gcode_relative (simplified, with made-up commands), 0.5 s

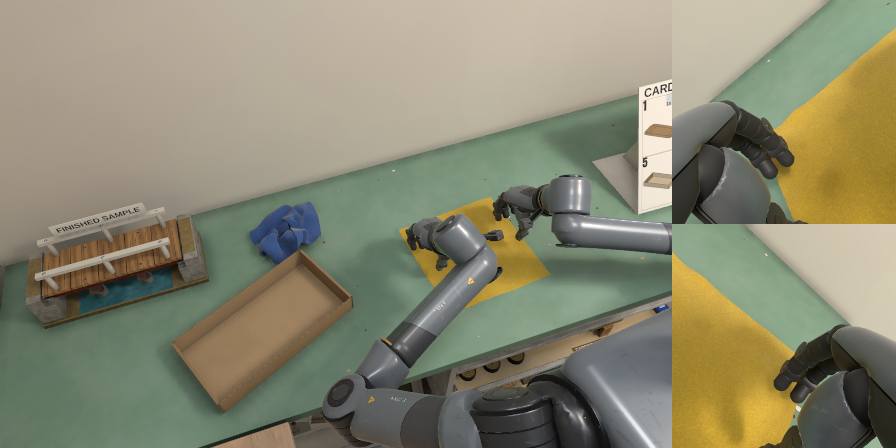R 537 -141 51, 0 0 -100, 100 2 0, 49, tips 17 14 124, 27 80 125, 6 80 125, -16 80 121. L 542 57 51, 1 0 -100, -100 6 -1, 50, tips 17 -14 124, 27 -80 125, 6 -80 125, -16 -80 121. Camera -50 464 1027, 60 -19 -77, -38 -92 -7

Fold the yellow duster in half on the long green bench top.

T1 G91 G1 X1.3 Y2.7 Z-24.7 A0.0 B0.1 C-0.2 S49.2
T2 G91 G1 X1.9 Y-1.8 Z-23.3 A0.1 B0.1 C0.1 S50.1
